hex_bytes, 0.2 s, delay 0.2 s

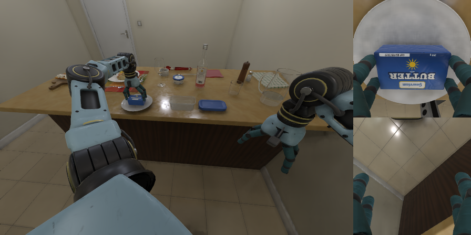R 278 329 211, 0 100 0, -64 0 77, 112, tips 19 -66 131, 19 66 131, -19 66 131, -19 -66 131. L -257 402 645, 0 100 0, 100 0 -8, 94, tips 19 56 132, 19 -55 132, -19 -55 132, -19 56 132. Camera 458, 0 67 74, 100 0 0

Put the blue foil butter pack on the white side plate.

80080080080080080000080080080080080080080080080080080080080480283A800800800499800800800800800800800800800800800800
